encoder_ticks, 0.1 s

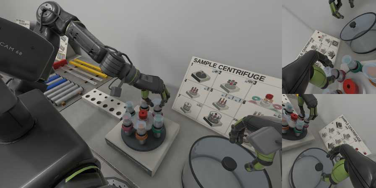R joints 121 91 -82 114 112 -89 -5, 341 -369 243, 0 0 -100, 81 58 0, 49, tips 15 15 124, 23 79 126, 6 79 125, -10 40 66, -21 39 60. L joints 135 18 -110 121 71 -39 69, 387 -90 196, 24 -11 -97, -58 78 -23, 22, tips 15 -25 124, 24 -59 125, 7 -64 125, -10 -43 56, -22 -41 51. Torso joints 331. Base. Camera 67 -307 550, 57 54 -62, 67 -74 -3
3430,3086,1116,3349,3322,1038,1988,49,15,15,124,23,79,126,6,79,125,-10,40,66,-21,39,60,3579,2249,791,3424,2856,1603,2833,22,15,-25,124,24,-59,125,7,-64,125,-10,-43,56,-22,-41,51,331,0,0,2048

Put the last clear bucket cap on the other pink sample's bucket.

3430,3086,1116,3349,3322,1038,1988,49,15,14,124,23,79,126,6,79,125,-10,40,65,-21,39,59,3578,2250,791,3426,2853,1602,2836,7,18,-56,113,21,-45,120,6,-49,118,-10,-42,56,-21,-41,51,331,0,0,2048
